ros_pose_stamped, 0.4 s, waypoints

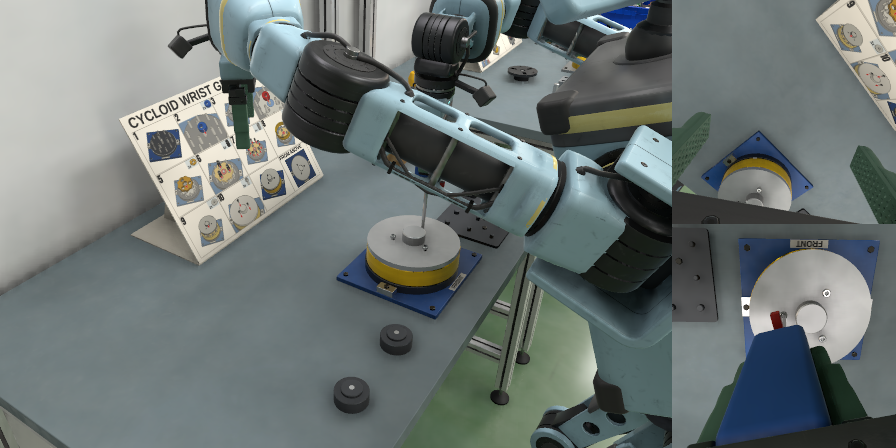R 390 -17 215, 1 0 -100, -24 97 0, 42. L 618 188 301, 0 0 -100, 60 -80 0, 110. Base. Camera 12 855 688, 46 -70 -54, -84 -54 0
right_pose: {position: {x: 0.3901, y: -0.0172, z: 0.2154}, orientation: {x: -0.120, y: 0.993, z: 0.000, w: 0.006}}
right_gripper: {position: 0.0420}
left_pose: {position: {x: 0.6181, y: 0.1882, z: 0.3013}, orientation: {x: 0.949, y: 0.315, z: -0.001, w: 0.002}}
left_gripper: {position: 0.1095}
base: {forward: 0.0000, left: 0.0000, turn_left: 0.000}

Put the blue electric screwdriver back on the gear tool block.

right_pose: {position: {x: 0.3886, y: -0.0179, z: 0.2134}, orientation: {x: -0.166, y: 0.986, z: 0.001, w: 0.008}}
right_gripper: {position: 0.0319}
left_pose: {position: {x: 0.6183, y: 0.1881, z: 0.3015}, orientation: {x: 0.949, y: 0.315, z: -0.001, w: 0.002}}
base: {forward: -0.0001, left: -0.0001, turn_left: 0.000}
